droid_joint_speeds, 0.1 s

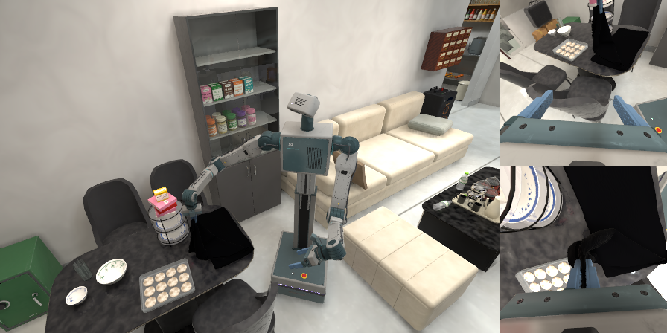R joints 4 61 88 56 -93 151, 468 -642 1019, 0 -7 -100, -46 89 -7, 7. L joints 35 -4 78 54 -102 -90, 665 27 1100, 1 -83 -56, -94 19 -29, 110. Torso joints 915. Camera 1448 114 2162, -79 -28 -55, -28 96 -8

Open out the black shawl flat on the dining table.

[-0.23, 0.02, 0.08, 0.01, 0.00, -0.06, 0.96, 0.00, 0.00, 0.00, 0.00, 0.00, 0.00, 0.00, 0.000]
